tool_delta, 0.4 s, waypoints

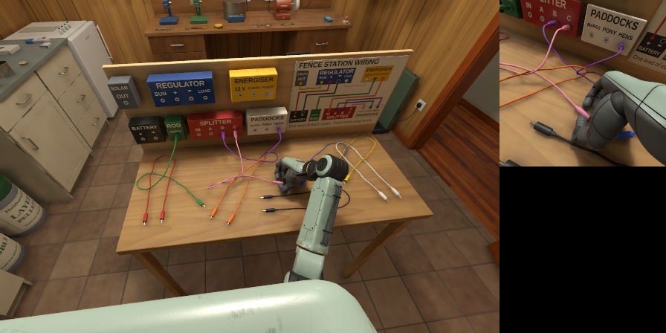R 110 679 522, -37 93 -6, -17 0 99, 10, tips 22 36 129, 23 78 131, 8 52 89, -13 48 80. Base. Head 83 48. Camera 682, 0 74 67, 100 0 0

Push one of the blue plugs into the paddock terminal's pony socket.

R500497474501500498501t500499500i500500500m500500500r500500500 B500500500
